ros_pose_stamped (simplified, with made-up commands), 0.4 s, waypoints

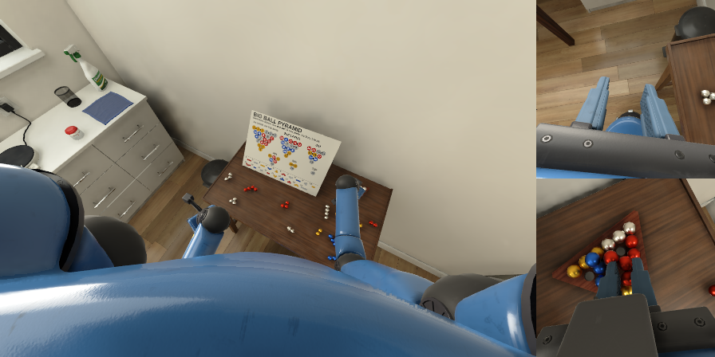R 539 -346 54, 32 -49 -81, -63 -75 21, 18. L 268 304 190, 19 57 -80, 77 -59 -25, 40. Base. Head 9 62. Camera 94 10 903, 47 7 -88, 15 -99 0
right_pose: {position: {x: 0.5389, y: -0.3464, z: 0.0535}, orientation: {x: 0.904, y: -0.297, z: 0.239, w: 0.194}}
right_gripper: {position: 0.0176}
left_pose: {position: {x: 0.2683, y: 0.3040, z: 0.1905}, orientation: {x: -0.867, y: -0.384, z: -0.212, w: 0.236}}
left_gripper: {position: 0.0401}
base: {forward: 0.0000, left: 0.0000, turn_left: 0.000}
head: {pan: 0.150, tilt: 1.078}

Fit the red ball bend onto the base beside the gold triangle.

right_pose: {position: {x: 0.5401, y: -0.3465, z: 0.0421}, orientation: {x: 0.902, y: -0.297, z: 0.244, w: 0.196}}
right_gripper: {position: 0.0003}
left_pose: {position: {x: 0.2684, y: 0.3040, z: 0.1905}, orientation: {x: -0.867, y: -0.384, z: -0.212, w: 0.236}}
base: {forward: 0.0001, left: -0.0001, turn_left: 0.001}
